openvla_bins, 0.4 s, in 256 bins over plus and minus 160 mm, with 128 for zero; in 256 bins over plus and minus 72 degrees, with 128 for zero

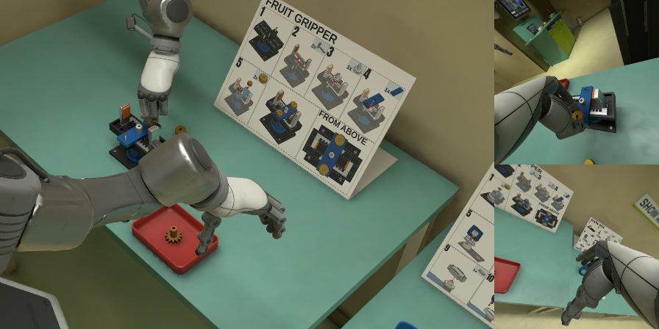R -20 109 1132, -9 70 70, 89 -27 38, 104, tips 9 -10 133, 25 112 135, 7 113 135, -11 113 131. L -208 -105 1546, -8 71 70, 16 -69 71, 10, tips 16 -32 134, 17 -68 135, 7 -49 68, -11 -47 60. Base. Camera 1132, 9 -70 -70

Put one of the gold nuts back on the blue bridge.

128 128 128 128 128 128 255 128 128 128 128 128 128 128 128 128 128 128 128 128 127 127 122 187 187 0 128 128 128 128 128 128 128 128 128 128 128 128 128 128 128
